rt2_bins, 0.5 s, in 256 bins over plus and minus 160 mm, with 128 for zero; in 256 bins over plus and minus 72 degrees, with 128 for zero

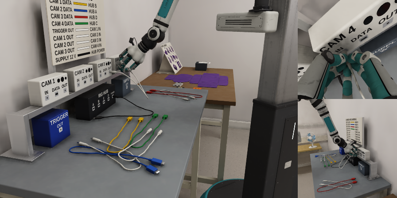R 448 582 172, 51 52 -68, -48 -48 -73, 10, tips 0 -11 145, 11 -2 145, 8 12 147, -8 12 146, -10 -2 145. Base. Camera -801 1082 401, 85 -45 -29, -47 -88 0

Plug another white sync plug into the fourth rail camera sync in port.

0 125 124 129 128 128 128 230 128 124 128 132 126 128 130 130 128 126 130 128 124 126 128 128 128 128
